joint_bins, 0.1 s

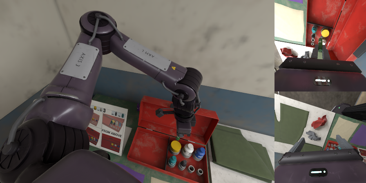R joints 15 131 -2 134 -70 38 89, 319 -353 412, 0 0 -100, -71 71 0, 110. L joints 116 35 -120 117 -58 8 113, 439 96 275, 10 -14 -99, 84 54 1, 13. Torso joints 854. Base. Head 43 43. Camera 115 56 770, 53 50 -68, 68 -73 0

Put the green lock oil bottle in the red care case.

128 128 128 128 128 128 128 255 122 113 131 119 130 127 136 20 128 128 128 128 128 128
